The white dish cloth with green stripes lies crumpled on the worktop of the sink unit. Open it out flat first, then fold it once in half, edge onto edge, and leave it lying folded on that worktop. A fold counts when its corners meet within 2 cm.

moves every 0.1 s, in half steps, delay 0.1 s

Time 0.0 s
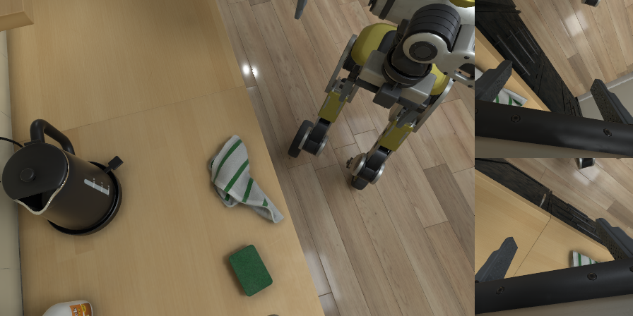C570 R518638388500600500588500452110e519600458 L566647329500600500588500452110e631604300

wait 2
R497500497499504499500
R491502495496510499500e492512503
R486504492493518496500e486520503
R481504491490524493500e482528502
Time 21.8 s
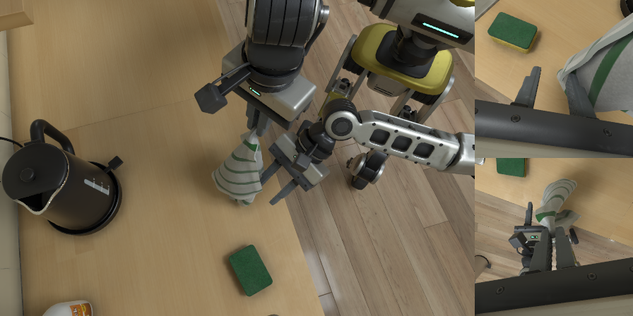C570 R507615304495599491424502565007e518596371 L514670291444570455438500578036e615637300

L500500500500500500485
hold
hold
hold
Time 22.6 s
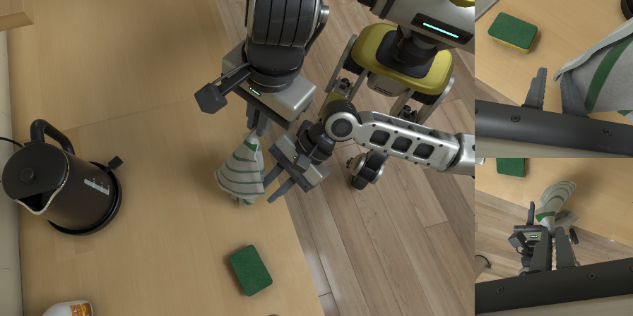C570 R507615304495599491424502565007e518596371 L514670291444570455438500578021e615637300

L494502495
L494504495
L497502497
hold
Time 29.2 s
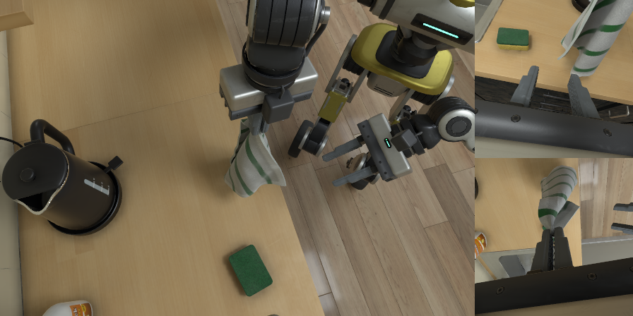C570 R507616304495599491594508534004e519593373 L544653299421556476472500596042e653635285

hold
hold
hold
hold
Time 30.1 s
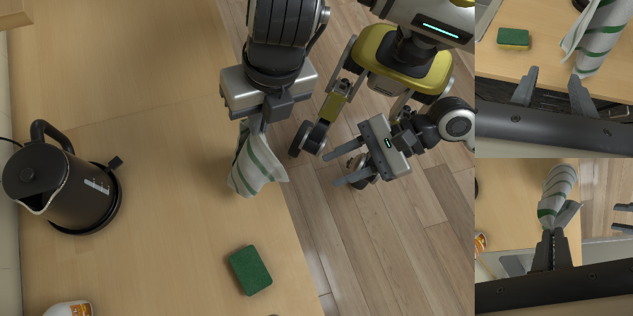C570 R507616304495599491594508534004e519593373 L544653299421556476472500596042e653635285

hold
hold
hold
hold
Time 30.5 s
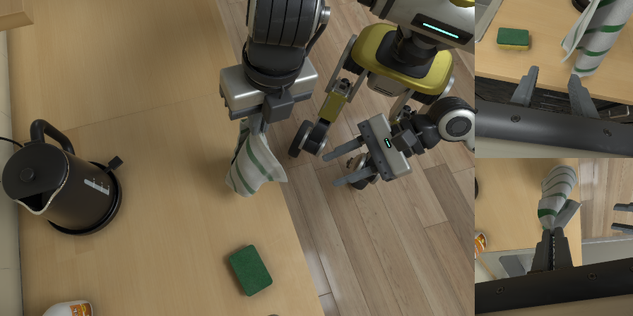C570 R507616304495599491594508534004e519593373 L544653299421556476472500596042e653635285

hold
hold
hold
hold
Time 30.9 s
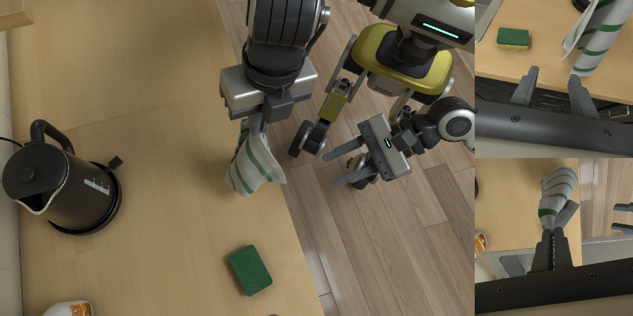C570 R507616304495599491594508534004e519593373 L544653299421556476472500596042e653635285

hold
hold
hold
hold
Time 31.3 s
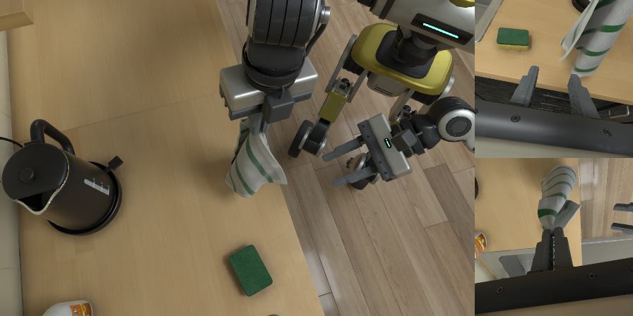C570 R507616304495599491594508534004e519593373 L544653299421556476472500596042e653635285

hold
hold
hold
hold
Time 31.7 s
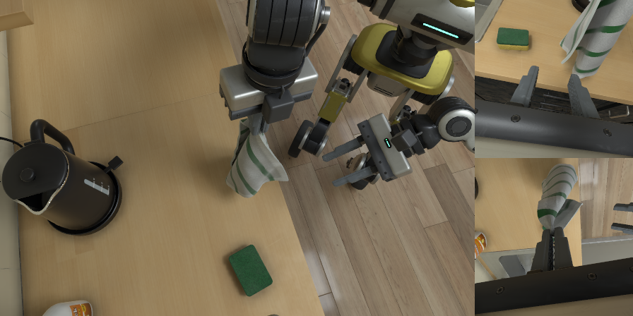C570 R507616304495599491594508534004e519593373 L544653299421556476472500596042e653635285

hold
L493504499500506500494
L482510499500512500500
L469518498500520500500e487506502
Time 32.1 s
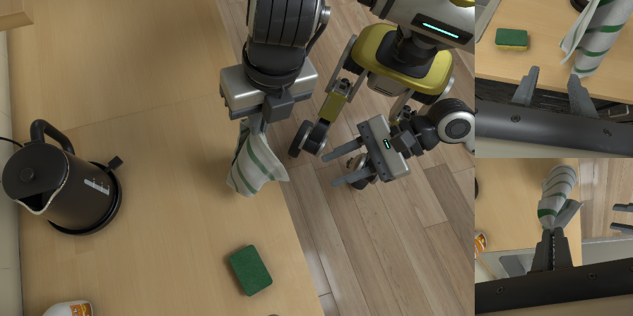C570 R507616304495599491594508534004e519593373 L542653298420556480476500597036e653636285

L459522500500526500500e485510502
L453524500500530500500e479512505
L453526500500532500500e473514502
L455524499499528501500
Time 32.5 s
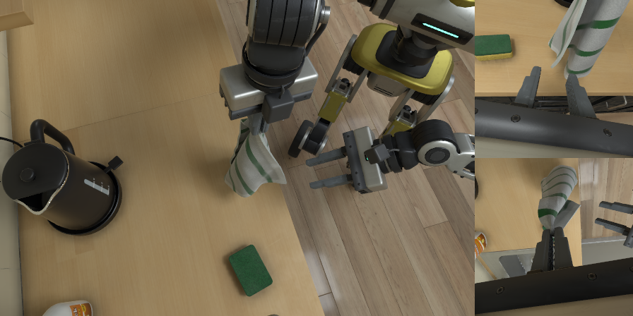C570 R507616304495599491594508534004e519593373 L533658298417556497496500600036e648638286

L459524500499522501500
L463522501500514500500
L468522503500508500500
L470520503
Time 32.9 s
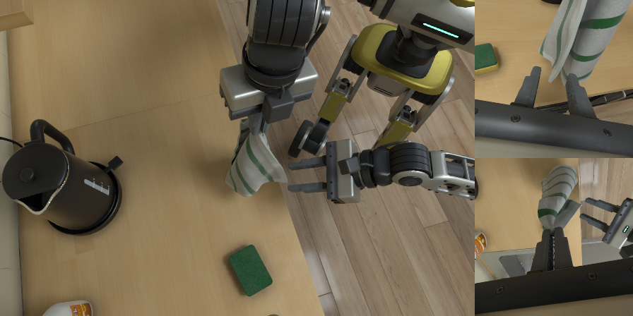C570 R507616304495599491594508534004e519593373 L525663298417556507508500600036e641642287

L472520501
L477514501
L485510502
hold
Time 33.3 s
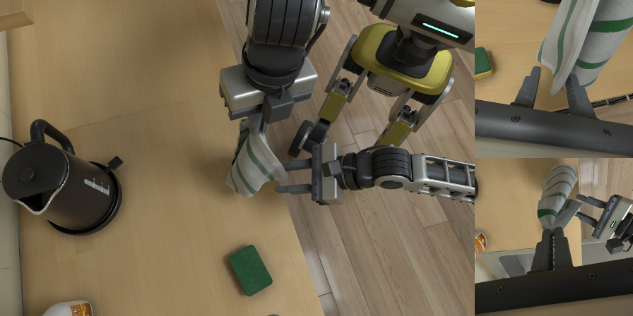C570 R507616304495599491594508534004e519593373 L520666299417556507508500600036e637643289

L497502500
hold
hold
hold
hold
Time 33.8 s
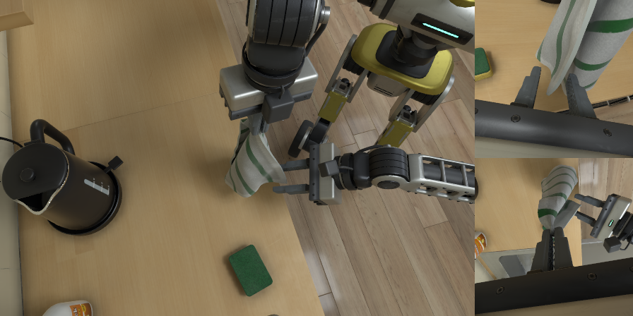C570 R507616304495599491594508534004e519593373 L519667299417556507508500600036e636644289

hold
hold
L500500500500500500464
hold
R500502500
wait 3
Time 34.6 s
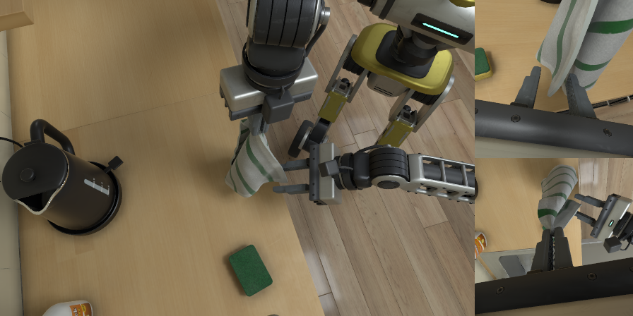C570 R507616304495599491594508534004e519593373 L519667299417556507508500600025e636644289

hold
hold
hold
R500498500
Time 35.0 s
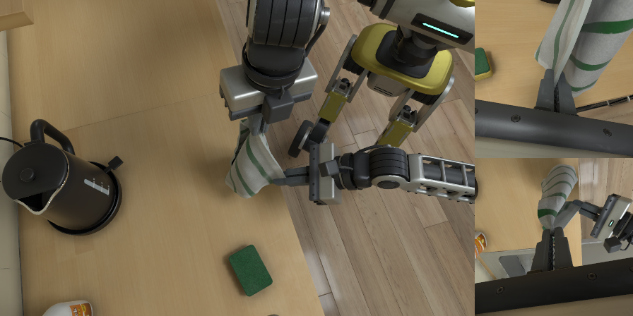C570 R507616304495599491594508534004e519593373 L519667299417556507508500600003e636644289

hold
R500498500 L500498500
R499498499 L501496499
R493500496497500500500 L501494496499498499500
R485502489492500500500 L503490494494496497500
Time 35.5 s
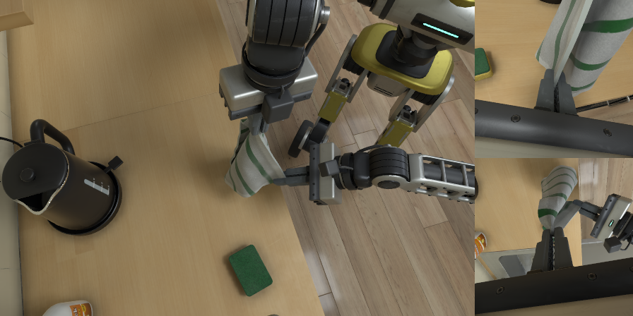C570 R507615304495599490594508534004e519593373 L519666299417556507508500600003e636643289

R474504481483500503500 L502484491491494495500
R464506475478500507500 L505476486488492492500
R453508465472500507500 L506466479483490489500
R444512454466500507500 L503460473478486488500
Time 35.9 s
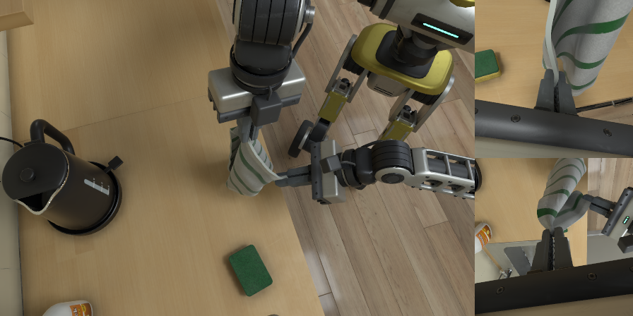C570 R501617299492597478593515533004e515594376 L520662296420560499503507600003e635637289

R433518443459498509500 L500452467475484485500
R427524435454498512500 L498448460472482483500
R422530428450498513500 L494444454471482481500
R420534421447498513500 L490442452470482483500
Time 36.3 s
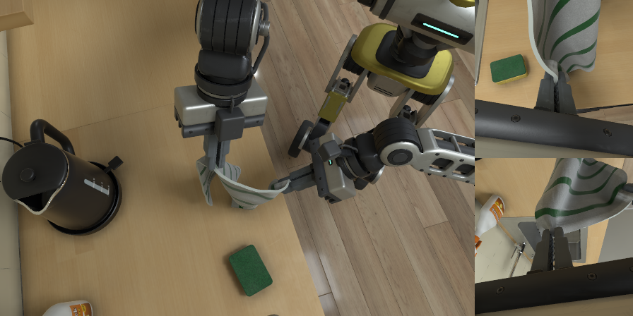C570 R487621287486586450591530527004e507602380 L520652289428566478494525597003e630624293

R425536422449498510500 L485446454471482484500
R435536429455500510500 L483452454474482484500
R447536437461500510500 L481460458477484487500
R455534445468500508500 L482466464480488489500
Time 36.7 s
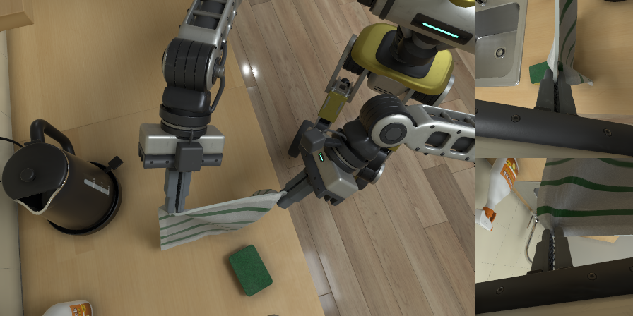C570 R472629271481563425588544515004e502613380 L517641279441568456486545588003e620616302

R464528456475500507500 L483474471486492492500
R470522464479500505500 L488480478490494493500
R476516475486500503500 L492486485491494495500
R484512485492502503500 L497490489494496497500
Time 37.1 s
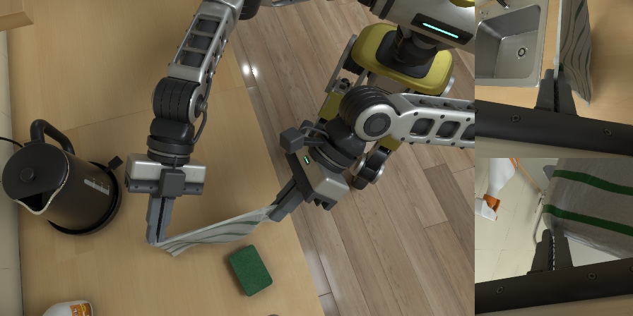C570 R466634263480549415587549508004e501619377 L514636273447567447484553583003e614614307

R490506493
hold
R492502500
hold
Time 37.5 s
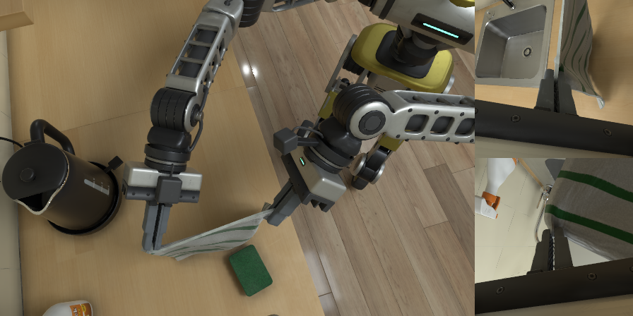C570 R465635261480545413586550506004e501621375 L513635272449566445484556581003e611614309

L503500500500500500500
hold
hold
hold
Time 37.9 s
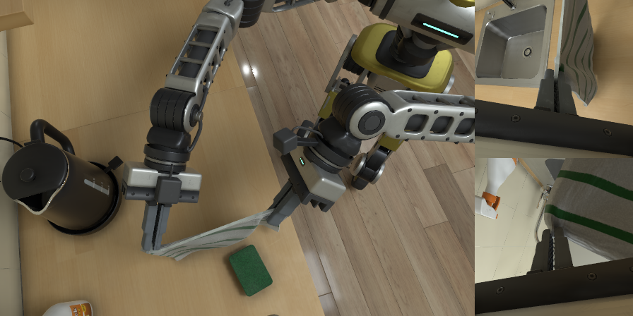C570 R465635261480545413586550506004e501621375 L513635272449566444484556581003e611614310

hold
hold
hold
hold
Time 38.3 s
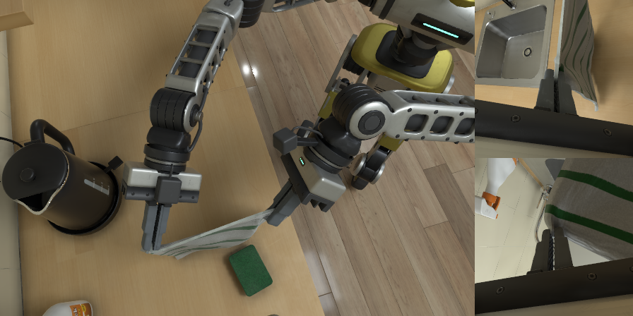C570 R465635261480545413586550506004e501621375 L513635272449566444484556581003e611614310

hold
hold
hold
hold
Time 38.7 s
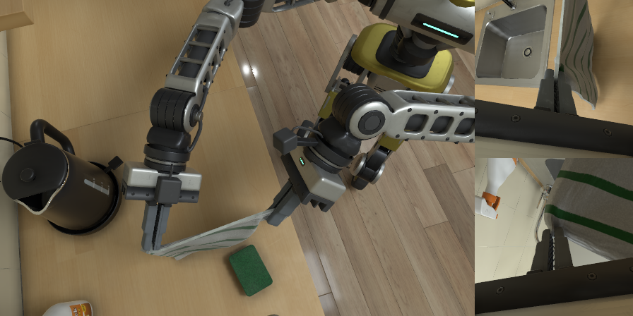C570 R465635261480545413586550506004e501621375 L513635272449566444484556581003e611614310

hold
hold
hold
hold
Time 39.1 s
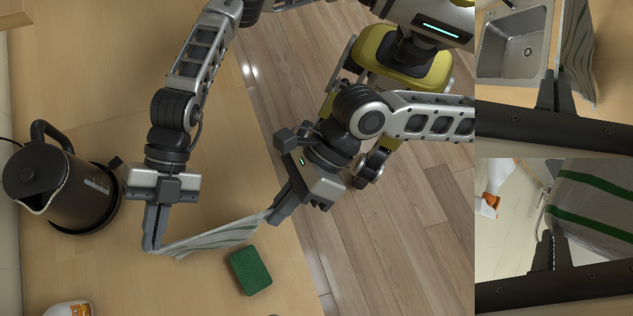C570 R465635261480545413586550506004e501621375 L513635272449566444484556581003e611614310

hold
hold
hold
hold
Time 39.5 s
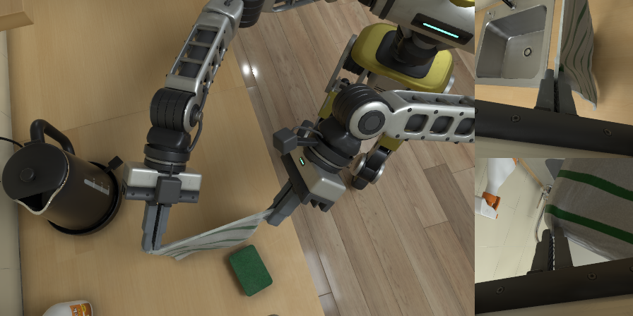C570 R465635261480545413586550506004e501621375 L513635272449566444484556581003e611614310

hold
R492506512506502500500 L502506510
R490514523511504500500 L499512521501500499500
R488524543524504498500 L496522537
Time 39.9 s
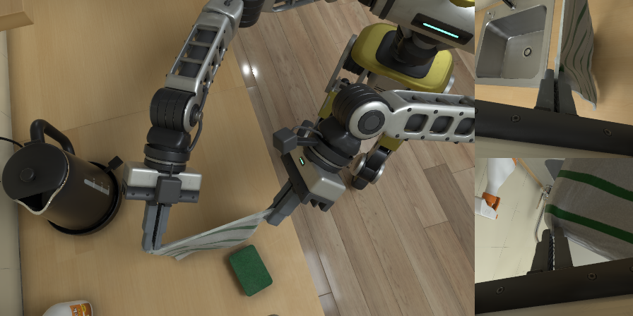C570 R465635261480547414586550507004e501621376 L513635273449566444484556581003e611614310

R485534560535506497500 L491534551503500497500
R484540573542506496500 L490542561504500496500
R485548578544506497500 L487546567
R487552576541504497500e498484517 L488552566504502501500
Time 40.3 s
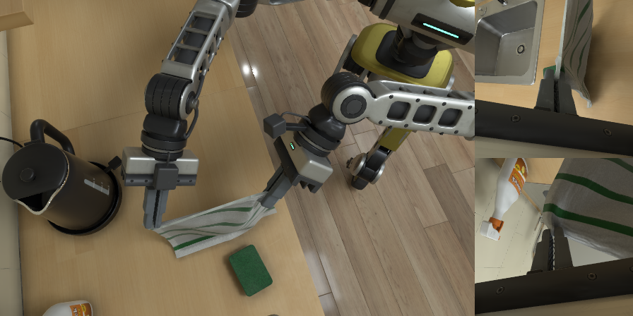C570 R462643274480567429588544517004e499618380 L511643284451568445485555582003e608615312

R487556570535504497500 L491558563506502505500
R490560561530504497500 L494562557507500510500
R491564557524504500500 L492566555509500514500
R489568556523504502500 L492568553509500514500
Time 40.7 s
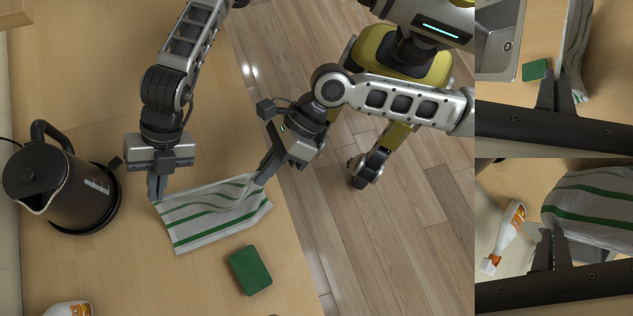C570 R460655288479582446589538524004e497617385 L508654296448567448482552584003e608620311

R489566556523502502500 L494568551509500514500
R491566554521502501500 L494568554510502515500
R491566554521504501500 L495568555509502517500e496528496
R491568554521504501500 L495568555509500517500
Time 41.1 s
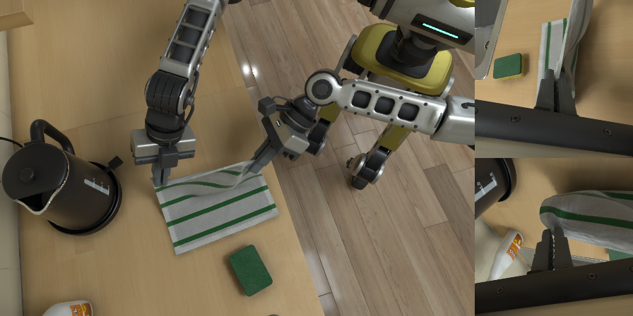C570 R459667297478588457589536528004e495619389 L506666305442565451478546586003e607625310

R491566554521504501500 L495568555510500515500
R488564554521504501500 L494566554510500515500
R489560553520502502500 L495562553512500514500
R491554551517502502500 L496556551515500514500
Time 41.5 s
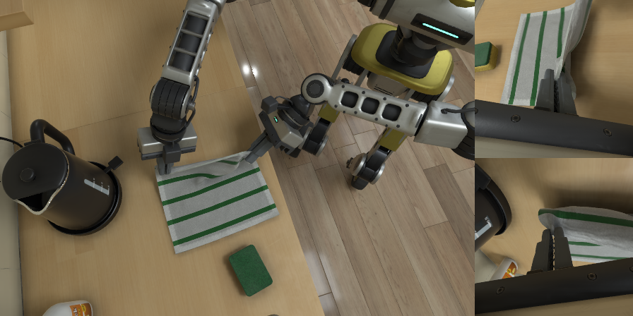C570 R457682309477593472590531531004e493623393 L504681317434560454473537589003e604634311

R489546547513502501500 L498548550520500513500
R490536543509502502500 L496540545523500513500
R492530539 L497532541527498512500
R491524536 L499526540526498510500
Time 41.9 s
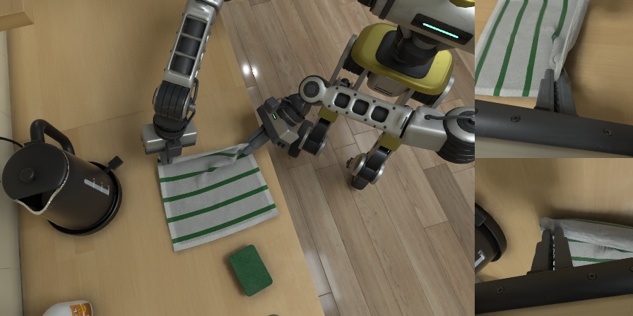C570 R455691318476595479590530533004e492625398 L503690325429559462469523592003e603642312

R491520533 L500522535524498509500
R493516526503502503500 L500518527520500508500
R495510517 L502512518514500505500
hold
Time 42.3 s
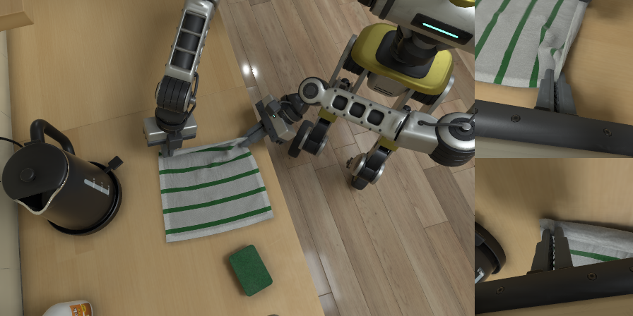C570 R454695324475595480590530532004e491627402 L502694331426560469467507594003e604647312

hold
R496500502501500501500 L503502506
hold
hold
R497498500501500501540 L504502504503500500521
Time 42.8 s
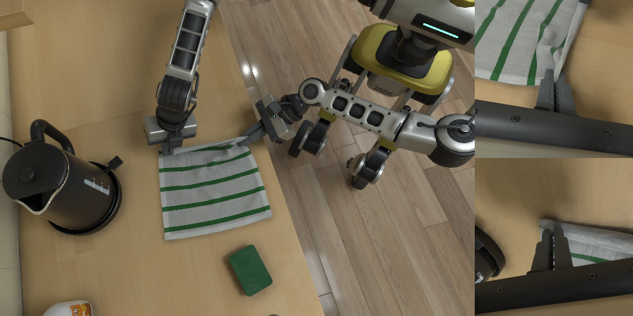C570 R454695325475595480590530533004e491627402 L502694332426560470466506594003e604647312

R496498502 L506500505
R499494504 L503498511
R500488508 L498498517
R499478516 L496496531
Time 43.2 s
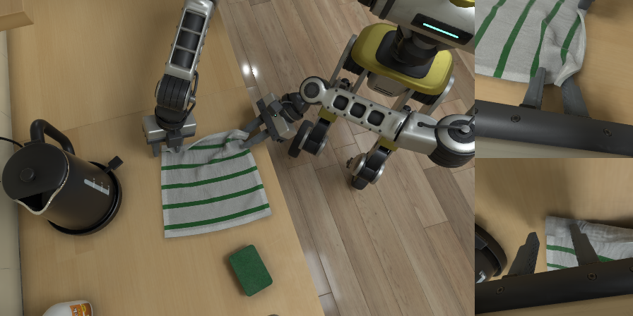C570 R454694325475595481589530533044e491626403 L502694334426560470467505594024e603647313

R497468521500496500500 L494490538
R494464519504484501500 L497482535503502497500
R492466509508472500500 L502476521503504494500
R490470499514456499500 L508470500504506490500
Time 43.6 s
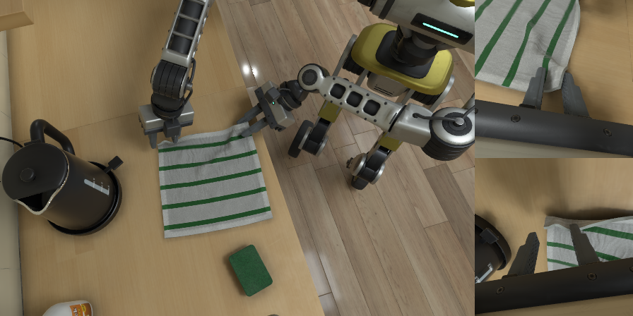C570 R453687329477595481585529543044e491625406 L502691340427562472468505595024e601645316

R491474492516444501500 L514464485505508488500
R491478486517438502500 L516460477507508487500e516462474
R491480483520436502500 L516462477507508487500
R489484482520436502500 L515468478507508487500
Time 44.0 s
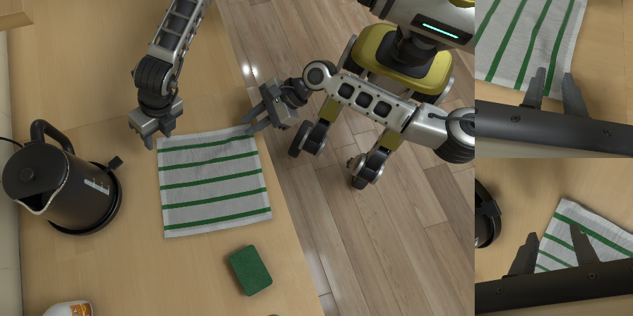C570 R451682326484597485558522578044e492624399 L505683336431569479473503596024e604638311

R491486481518436501500 L516476480507508487500
R491490481518434501500 L516484480507508487500
R492492479518434501500 L516492482507508487500
R494494480517440502500 L515494484507506487500
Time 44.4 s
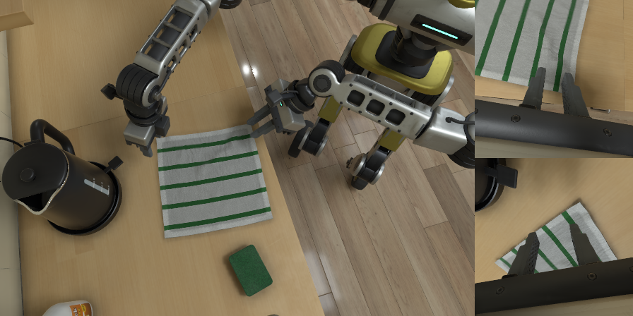C570 R449679322489599492515510598044e495625387 L508679332437577486479501598024e607636308

R494494483514446502500 L512494487505506488500
R492494488511460502500 L508496491502506491500
R495496490509474502500 L505498494503504494500
R498498496504488501500 L503498497
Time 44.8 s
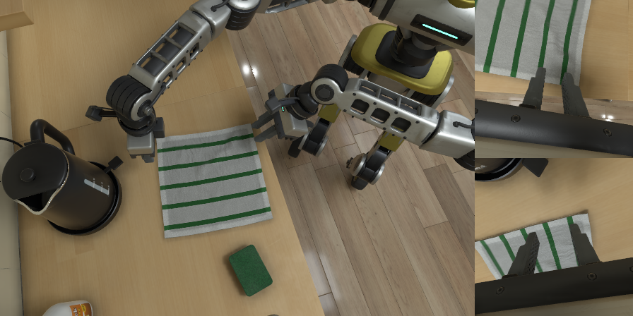C570 R448678319490599497487502599044e498626378 L510678330442581491483499599024e608635307

hold
hold
hold
R505514510500498497496 L493512510499502499516
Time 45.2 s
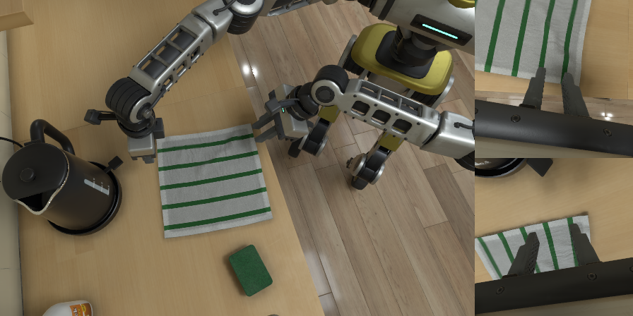C570 R448678319490599498484501599044e500627376 L510678330442581491483499599024e609635306

R509530522501498493500 L485528522500506497500
R516552539502498489500 L472548536500510494500
R522566544504498487500e475512556 L466560542498512493500
R520568537502498489500 L473562535498510496500
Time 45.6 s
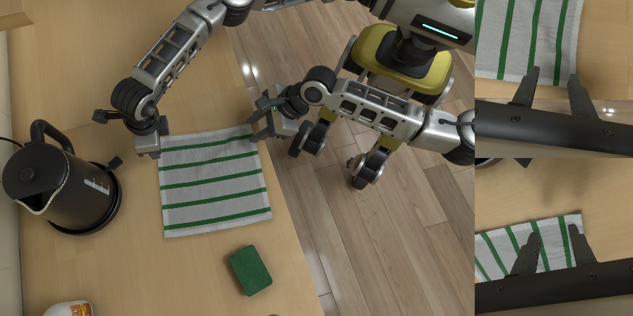C570 R450686325495600499482500598040e496628382 L506685335444583494488499599040e605638310

R514558524501500493500 L484554520499506499500
R507544510 L495542506
R501530501 L497530503
R500518500 L500518500
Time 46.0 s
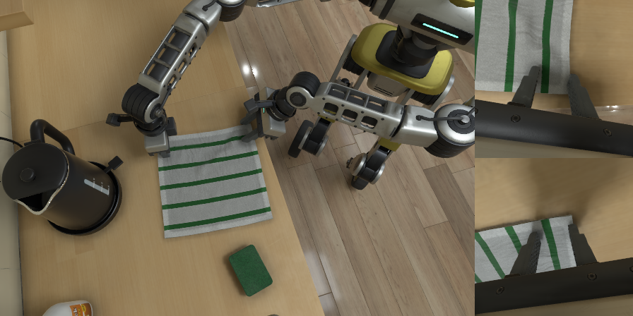C570 R452698329499600500482500598040e493632388 L503696339445584495492501600040e600644316

R500510500 L500510500
L500510500501500499500
hold
hold
R500510500501500499490 L500508500501500499490
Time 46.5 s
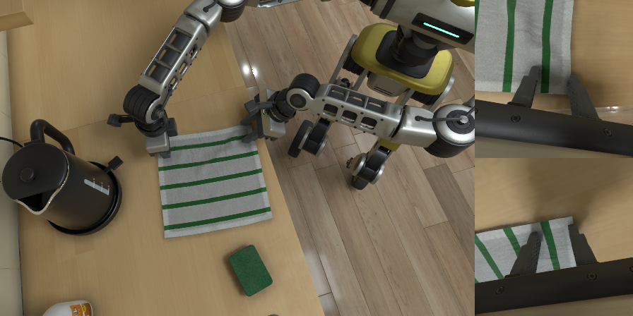C570 R453698329499600499482501598040e493633388 L503697339445583495492501600040e600644316

R500508500501500499490 L500508500501500499490
R499508501501500499490 L500508500500500497490
R499508501500500500490 L500508500500500497490
R499508501500500500490 L500508500501500499490
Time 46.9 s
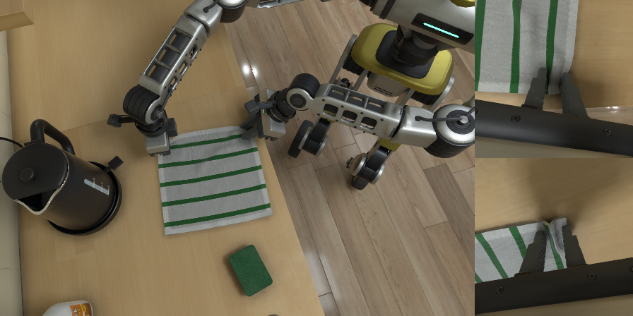C570 R453698329499600499482501598021e493633388 L503697339445583495493501600021e600644316

R499508501501500499490 L500508500501500499490
R497508500501500499493 L500508500501500499494
R499508499500500500494 L500508500501500499494
hold
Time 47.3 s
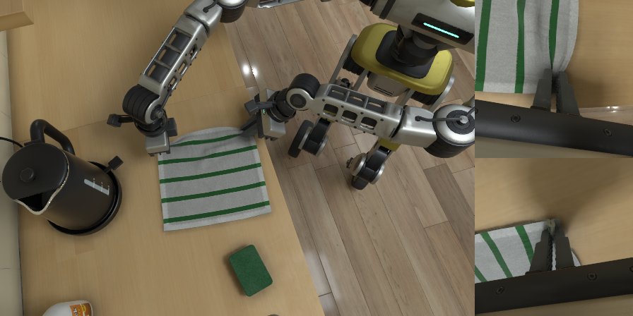C570 R453698329500600499482501598005e493633388 L503697339445583496493500600008e601645316

hold
hold
R499508501501498499490
hold
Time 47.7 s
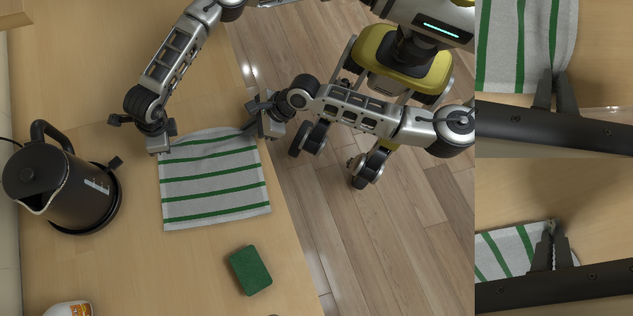C570 R453698329500600499482501598005e493633388 L503697339445583496493500600008e601645316

hold
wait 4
R500498494 L501496493
R501484487 L502484486
R503462473499500501500 L505462472
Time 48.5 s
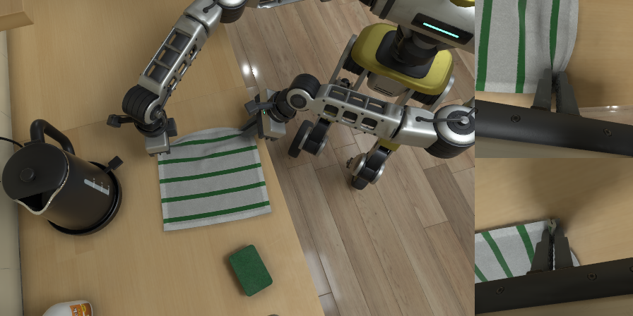C570 R453697328500600500482500598005e494632387 L503695338445584496493500600008e601644315

R506444462496500504500 L508442461
R508442450492500509500 L512440449
R509448440486500512500 L512448440
R510460433481500518500 L514460434
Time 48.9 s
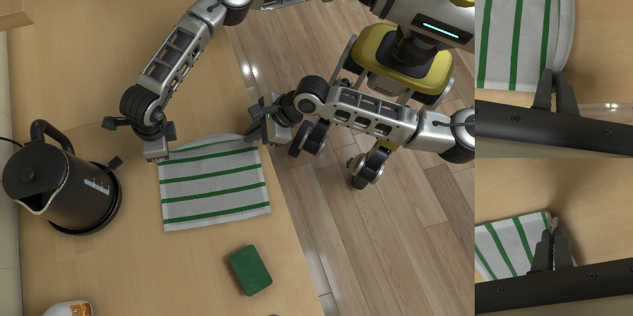C570 R454685318495600494482505598005e496628382 L506684328445584496493500600008e605638310

R511472429477500519500 L516472430
R511492429477500519500 L516494430
R510508430477500519500 L513514430
R510522436478500518500 L513530436
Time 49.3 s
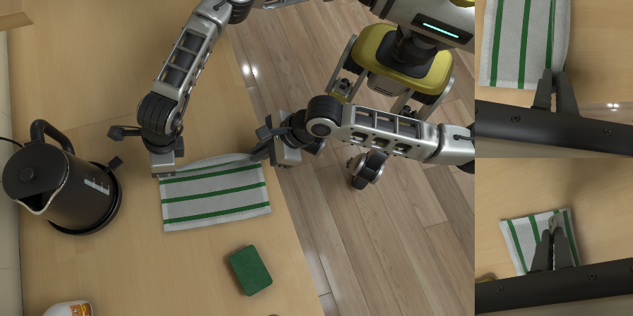C570 R457683303481596478480518596005e497626381 L509682313445584496493500600008e610638305

R509530443481500515500 L512534443
R507534454488500510500 L510536454
R506534464493500505500 L509536464
R503532473 L507536471
